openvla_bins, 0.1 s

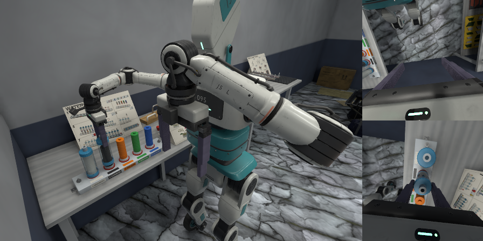R -383 102 929, 3 88 48, -66 -34 66, 55. L 4 99 507, 2 88 48, 67 34 -66, 128. Base. Camera 1516, -2 -88 -48

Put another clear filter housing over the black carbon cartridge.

128 131 129 128 128 128 91 128 128 128 128 128 128 255 128 128 128
